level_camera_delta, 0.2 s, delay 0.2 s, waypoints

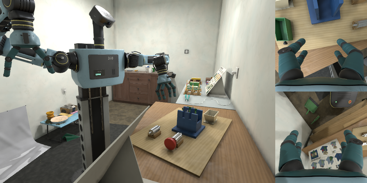R -380 60 556, 0 100 0, 79 0 61, 112, tips 19 -66 131, 19 66 131, -19 66 131, -19 -66 131. L 179 257 919, 20 95 -25, -77 -1 -63, 79, tips 19 48 131, 19 -48 131, -19 -48 131, -19 47 131. Base. Camera 416, 0 24 97, 100 0 0

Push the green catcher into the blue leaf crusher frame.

R500499500500500500500 L565528566499500497499t500500500i500500500m500500500r500500500 B501500500
